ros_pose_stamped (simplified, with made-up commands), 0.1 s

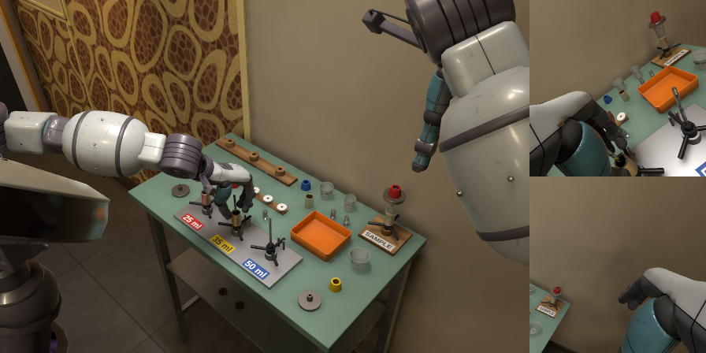R 679 -143 544, 0 0 -100, 100 0 0, 119, tips 21 -13 152, 30 130 154, 6 130 155. L 629 339 104, 2 0 -100, -100 -1 -2, 27, tips 21 -32 153, 34 -79 155, 8 -81 155. Base. Camera 120 -386 934, 50 59 -63, 75 -66 -2
right_pose: {position: {x: 0.6788, y: -0.1427, z: 0.5443}, orientation: {x: -0.707, y: -0.707, z: 0.001, w: 0.001}}
right_gripper: {position: 0.1190}
right_thumb: {thumb_x: 0.0213, thumb_y: -0.0135, thumb_z: 0.1519}
right_index: {index_x: 0.0300, index_y: 0.1296, index_z: 0.1536}
right_middle: {middle_x: 0.0057, middle_y: 0.1303, middle_z: 0.1545}
left_pose: {position: {x: 0.6293, y: 0.3393, z: 0.1039}, orientation: {x: -0.709, y: 0.705, z: -0.006, w: 0.007}}
left_gripper: {position: 0.0273}
left_thumb: {thumb_x: 0.0209, thumb_y: -0.0321, thumb_z: 0.1531}
left_index: {index_x: 0.0337, index_y: -0.0787, index_z: 0.1548}
left_middle: {middle_x: 0.0085, middle_y: -0.0809, middle_z: 0.1549}
base: {forward: 0.0000, left: 0.0000, turn_left: 0.000}

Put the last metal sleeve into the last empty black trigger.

right_pose: {position: {x: 0.6783, y: -0.1430, z: 0.5445}, orientation: {x: -0.707, y: -0.707, z: 0.000, w: 0.001}}
right_thumb: {thumb_x: 0.0213, thumb_y: -0.0134, thumb_z: 0.1520}
left_pose: {position: {x: 0.6302, y: 0.3395, z: 0.1529}, orientation: {x: -0.706, y: 0.708, z: -0.006, w: 0.007}}
left_gripper: {position: 0.0364}
left_thumb: {thumb_x: 0.0210, thumb_y: -0.0282, thumb_z: 0.1531}
left_index: {index_x: 0.0337, index_y: -0.0850, index_z: 0.1548}
left_middle: {middle_x: 0.0085, middle_y: -0.0855, middle_z: 0.1549}
